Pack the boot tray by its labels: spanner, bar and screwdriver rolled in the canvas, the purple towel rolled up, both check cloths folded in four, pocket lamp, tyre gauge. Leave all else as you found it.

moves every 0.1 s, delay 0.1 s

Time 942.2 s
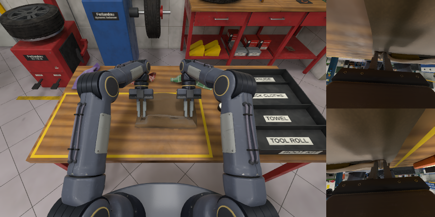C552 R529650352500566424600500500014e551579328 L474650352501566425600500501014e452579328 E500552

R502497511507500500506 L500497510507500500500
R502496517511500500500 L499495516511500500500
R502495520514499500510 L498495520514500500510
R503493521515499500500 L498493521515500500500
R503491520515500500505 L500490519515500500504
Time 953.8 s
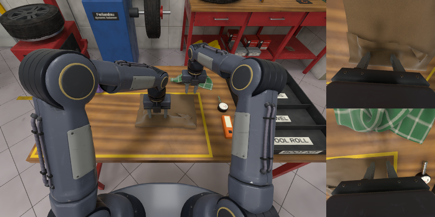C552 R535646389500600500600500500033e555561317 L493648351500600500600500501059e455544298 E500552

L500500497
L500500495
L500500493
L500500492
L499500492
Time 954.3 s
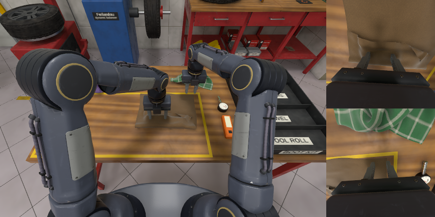C552 R535646389500600500600500500033e555561317 L493648349500600500600500501059e455543297 E500552

L499500491
L500500492
L500500493
L499500494
hold
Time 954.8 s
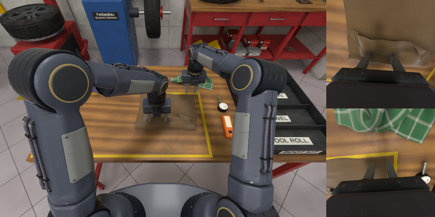C552 R535646389500600500600500500033e555561317 L493648345500600500600500501059e455542295 E500552

L500499498
hold
hold
hold
R500500500 L500491499
L499482501500500500497
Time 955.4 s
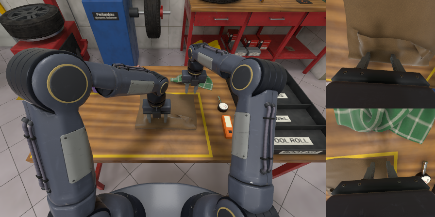C552 R535646389500600500600500500033e555561317 L493648344500600500600500501059e454542295 E500552

R500501500 L497481507500500500503
R500502500 L494485516500500500494
R500502500 L490493524
R500502500 L488499530500500500492
R500502500 L487501532
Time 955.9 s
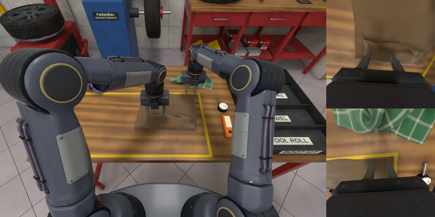C552 R535647390500600500600500500033e555562318 L491640350500600500600500501058e452542295 E500552

R500502500 L487501532500500500483
R500501500 L487502532
R500501500 L488502531501500500496
R500502500 L487501533
R500502500 L487500533500500500496
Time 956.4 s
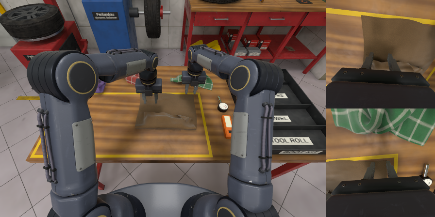C552 R535649390500600500600500500033e555563319 L483642369500600500600500501041e452549305 E500552

R500501500 L487501533
R500501500 L488502532501500500496
R500502500 L488504529
R500502500 L489506525
R500502500 L493513516
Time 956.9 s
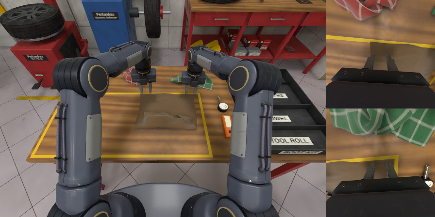C552 R535650391500600500600500500033e555564319 L476643387501600500600499501033e453560316 E500552

R500501500 L497518506
L499516501
R500500499 L499512500
L500507499
hold
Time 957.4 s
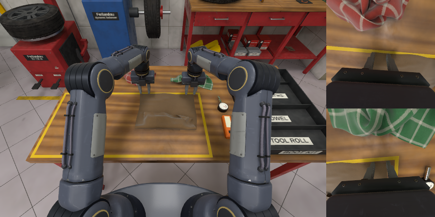C552 R535651391500600500600500500033e555565320 L474651392500600500600500501033e453566321 E500552

hold
hold
hold
R500502499 L499501499
R500505499 L499504499
R500506499 L499506499
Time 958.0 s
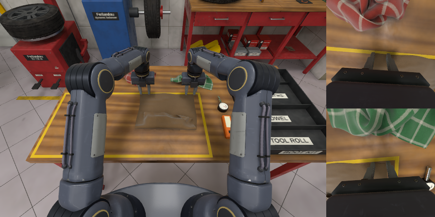C552 R535652391500600500600500500033e555565320 L474652392500600500600500501033e453567321 E500552

R500505500 L500505499
hold
R500502499 L500502499
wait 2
R499502499500500500493 L501502498500500500492
R498502499500500500490 L501502498500500500490
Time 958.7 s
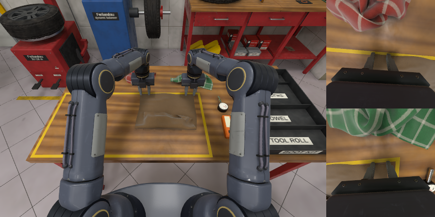C552 R535653391500600500600500500033e554566321 L474653392500600500600500501033e453567322 E500552

L502502498
R498502498
R498502498500500500493 L502502499
R498502498500500500490 L502502499500500500490
R498501499 L502502499
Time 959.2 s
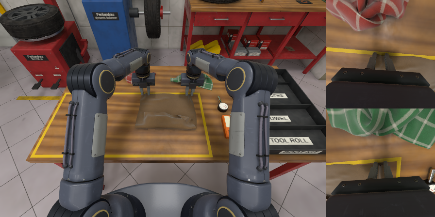C552 R534653391499600500600501500014e554566321 L475653392501600500600499501017e454567322 E500552

R498501499500500499495 L501502499500500500494
R498501499 L502502499
R499502499500500500497 L501502499500500500497
R498502499 L501502498
L500502498
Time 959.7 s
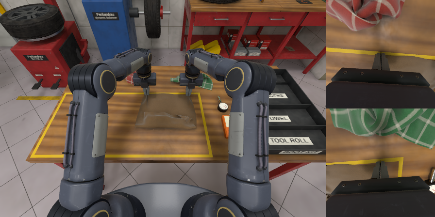C552 R533653391499600501600501500002e553566321 L477653392501600500600499501003e454567322 E500552

R499502498 L501502499
R498502498 L501502499
hold
hold
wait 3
R499496497 L500497497
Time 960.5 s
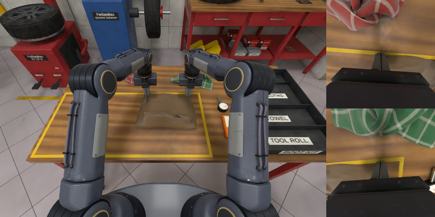C552 R532653391500600501600500500002e553566321 L477653392501600500600499501003e455567322 E500552

R499490496 L500492495
R499485492501500500500 L499486491501500500500
R499483487502500500500 L499483487502500500500
R499483482503500500500 L499483483503500500500
R499485480503500500500 L499485481503500500500
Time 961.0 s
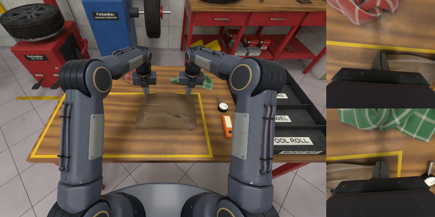C552 R532647387500600502600500500002e554561317 L477648388501600502600499501003e453562318 E500552

R499488479504500500500 L499487480504500500500
R499490479504500500500 L500490479504500500500
R498491478504500500500 L499492478504500500500
R498493478505500500500e508483481 L499493478505500500500
R498494477505500500500 L499494477505500500500
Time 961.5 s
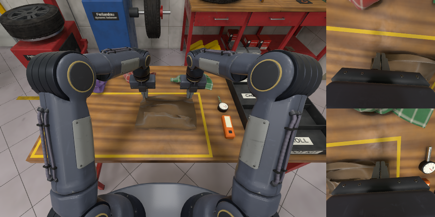C552 R531642376500599510600500500002e557549305 L477642377501599510600499501003e450550307 E500552

R499494477504500500500 L499495477505500501500
R500495478504500500500 L499496477504500500500
R500496477505500500500 L499496477504500500500
R499497476505500500500 L499496477504500500500
R499497475504500500500 L499497476505500500500
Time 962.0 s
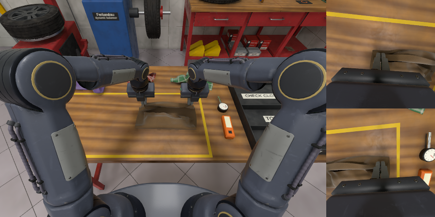C552 R531640363499598520600500501002e561541294 L476640364500598519600500501003e447541295 E500552

R499498476504500500500 L500498477505500500500
R499499477504500500500 L501499477504500500500
R500499477504500500500 L500499477504500500500
R501499477505500500500 L499499477504500500500
R500499477505500500500 L499499477504500500500
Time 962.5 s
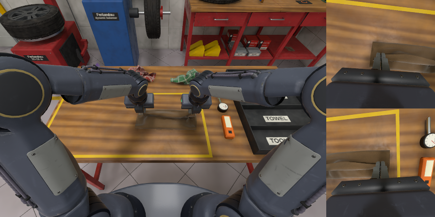C552 R531639352499596527600501501002e563536282 L476640353500596527600499501003e445536283 E500552

R499499477504500500500 L499500477505500500500
R499501477504500500500 L499501477505500500500
R499503476505500500500 L499502477505500500500
R499505476506500500500 L499504478506500500500
R499505479507500499500 L499505479506500501500
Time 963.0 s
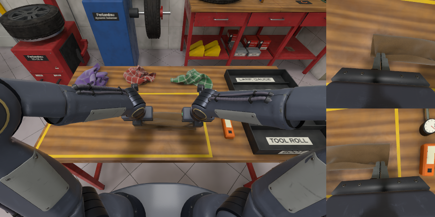C552 R531640338499593537600501501002e566533271 L476641340501593537600499501003e443532273 E500552

R500507480507500499500 L498507479506500501500
R499508480506500500500 L498508479507500500500
R498509482505500501500 L498509481506500500500
R498509485504500500500 L499508485504500500500
R499508489503501500500 L499507489503499500500
